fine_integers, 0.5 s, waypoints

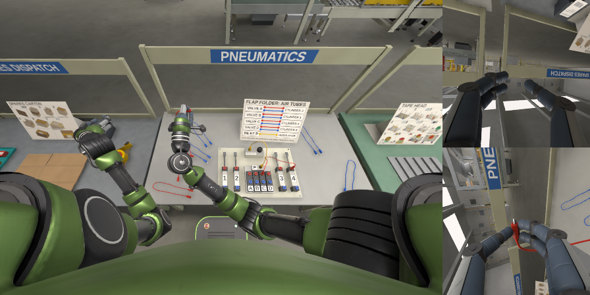R 535 142 479, 95 0 -32, -32 -1 -95, 8, tips 0 -13 144, 12 11 146, -12 11 146. L 542 554 416, 90 25 -35, -26 97 3, 27, tips 0 22 145, 12 -21 147, -12 -22 147. Base. Head 0 60. Camera 100 2 937, 50 0 -87, 0 -100 0
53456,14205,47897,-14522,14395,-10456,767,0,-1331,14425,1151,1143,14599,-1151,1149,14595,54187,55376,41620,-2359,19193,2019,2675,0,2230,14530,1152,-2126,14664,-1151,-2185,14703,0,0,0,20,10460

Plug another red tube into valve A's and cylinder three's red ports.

53565,14193,54247,-14387,14337,-10462,0,0,190,13751,1152,-47,14085,-1151,-44,14086,54175,55378,41613,-2358,19191,2020,2717,0,2235,14526,1151,-2198,14649,-1152,-2199,14673,-3,-6,1,22,10460
